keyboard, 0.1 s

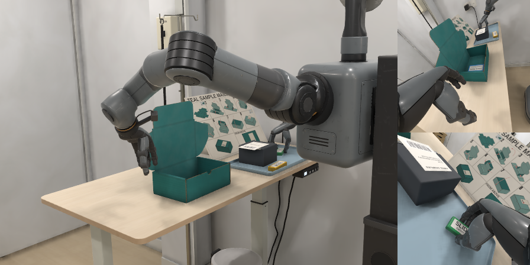R 342 487 1875, 0 100 -1, -93 0 36, 28, tips 17 24 124, 25 68 125, 6 68 125, -14 68 121. L -157 354 1227, 18 98 -2, -7 -1 -100, 70, tips 17 -3 124, 28 -90 125, 6 -90 125, -16 -90 121. Base. Camera 1392, -1 21 98, 100 3 0

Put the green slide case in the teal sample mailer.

R> r1 x15 thumb 0 -1 1 index 0 1 0 ring 0 1 0
